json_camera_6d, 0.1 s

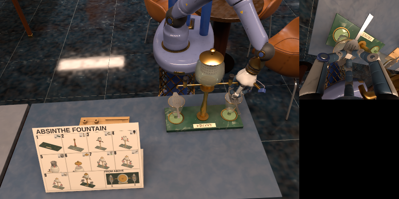R 399 -23 1203, -24 66 71, -97 -15 -18, 18, tips 0 -17 146, 14 8 146, -15 8 146. Base. Camera 1065, -5 -67 -74
{"arm": {"position": [0.399, -0.023, 1.203], "rotation": [0.015, 0.733, -0.680, -0.972, -0.150, -0.183], "gripper": 0.018, "thumb": [0.000, -0.017, 0.146], "index": [0.014, 0.008, 0.146], "middle": [-0.015, 0.008, 0.146]}, "base": [0.000, 0.000, 0.000]}

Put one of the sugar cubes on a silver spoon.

{"arm": {"position": [0.399, -0.023, 1.203], "rotation": [0.015, 0.733, -0.680, -0.972, -0.150, -0.183], "gripper": 0.021, "thumb": [0.000, -0.018, 0.146], "index": [0.015, 0.008, 0.146], "middle": [-0.016, 0.009, 0.146]}, "base": [0.000, 0.000, 0.000]}
